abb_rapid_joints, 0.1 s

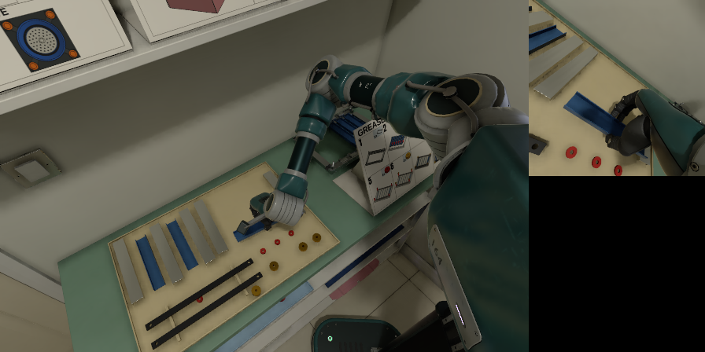R joints 52 63 -102 118 -160 86 -45, 380 -294 916, 0 0 -100, 53 -85 0, 29, tips 15 24 124, 24 69 125, 6 68 125, -10 42 56, -22 42 51. Torso joints 888. Base. Camera 302 147 1649, 9 -65 -76, -100 -5 -7
MoveAbsJ [52.1,62.6,-101.9,117.7,-160.3,85.9,-45.2], vmax, fine, tool0;
g_MoveTo 29.2;
Set_thumb [14.9,24.1,124.3];
Set_index [23.6,68.5,125.1];
Set_middle [6.3,68.2,125.5];
Set_ring [-10.2,41.6,56.3];
Set_little [-21.9,41.8,51.1];
Set_torso [888.1];
Set_base [0.0,0.0,0.0];

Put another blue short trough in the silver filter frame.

MoveAbsJ [51.4,64.5,-99.9,117.0,-156.2,87.7,-40.8], vmax, fine, tool0;
g_MoveTo 14.4;
Set_thumb [15.8,38.1,121.1];
Set_index [22.8,61.7,123.5];
Set_middle [5.8,61.4,122.6];
Set_ring [-10.1,43.5,55.4];
Set_little [-21.4,41.9,51.4];
Set_base [-0.1,0.0,0.0];
